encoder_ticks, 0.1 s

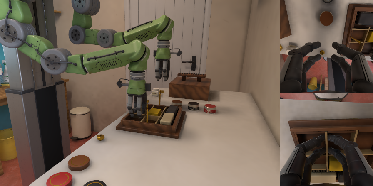R joints -22 -8 51 60 134 129 62, 474 -38 37, 0 0 -100, -6 100 0, 0, tips 19 -8 146, 18 8 146, -18 9 146, -18 -7 147. L joints 2 -16 88 36 53 -138 144, 509 211 151, 0 0 -100, 6 -100 0, 25, tips 18 21 147, 18 -21 146, -18 -21 146, -18 21 147. Torso joints 836. Base. Camera 763 -740 333, -36 90 -26, 93 37 0
1797,1957,2625,2732,3570,3516,2757,0,19,-8,146,18,8,146,-18,9,146,-18,-7,147,2068,1867,3050,2456,2647,476,3689,25,18,21,147,18,-21,146,-18,-21,146,-18,21,147,836,0,0,2048

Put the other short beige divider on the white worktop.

1798,1955,2634,2733,3563,3527,2748,0,19,1,142,18,-5,140,-18,-4,140,-18,6,140,2068,1867,3050,2457,2647,476,3689,26,18,21,147,18,-22,146,-18,-21,146,-18,21,146,836,0,0,2048
